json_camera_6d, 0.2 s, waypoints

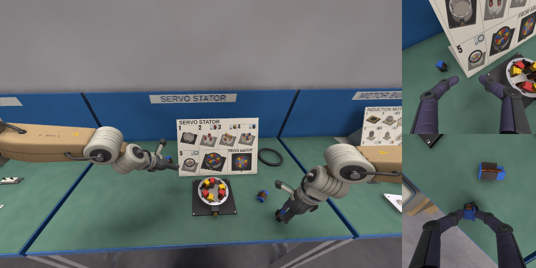R 316 302 515, -9 75 66, 66 -45 60, 17, tips 0 -16 145, 0 17 146. L -130 131 595, 31 26 91, 88 29 -38, 38, tips 0 27 146, 0 -27 147. Base. Head -1 37. Camera 613, 0 -80 -60
{"right": {"position": [0.316, 0.302, 0.515], "rotation": [-0.743, -0.491, 0.455, 0.664, -0.451, 0.596], "gripper": 0.017, "thumb": [0.000, -0.016, 0.145], "index": [0.000, 0.017, 0.146]}, "left": {"position": [-0.130, 0.131, 0.595], "rotation": [0.365, -0.921, 0.134, 0.877, 0.291, -0.383], "gripper": 0.038, "thumb": [0.000, 0.027, 0.146], "index": [0.000, -0.027, 0.147]}, "base": [0.000, 0.000, 0.000], "head": [-0.023, 0.640]}

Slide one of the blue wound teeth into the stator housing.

{"right": {"position": [0.290, 0.255, 0.488], "rotation": [-0.508, -0.610, 0.608, 0.859, -0.308, 0.409], "gripper": 0.002, "thumb": [0.000, 0.014, 0.128], "index": [0.000, -0.026, 0.118]}, "left": {"position": [-0.130, 0.131, 0.594], "rotation": [0.364, -0.922, 0.134, 0.877, 0.291, -0.383], "gripper": 0.039, "thumb": [0.000, 0.027, 0.146], "index": [0.000, -0.028, 0.146]}, "base": [0.000, 0.001, -0.001], "head": [-0.023, 0.640]}
